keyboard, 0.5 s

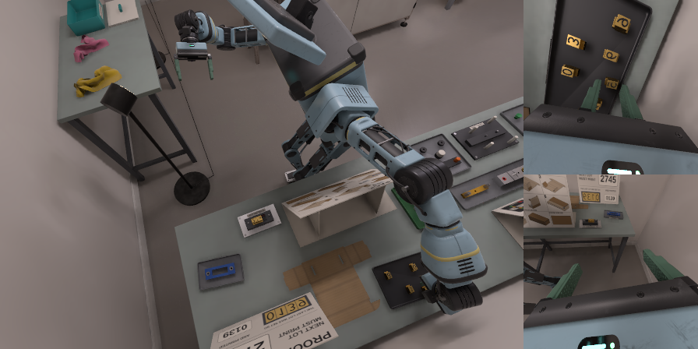R -307 667 768, 12 49 -86, -90 -31 -30, 110. L 482 945 24, 16 99 6, 39 0 -92, 34. Base. Camera 988, -7 89 45, 100 8 0

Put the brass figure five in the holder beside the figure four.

L> f9 s1
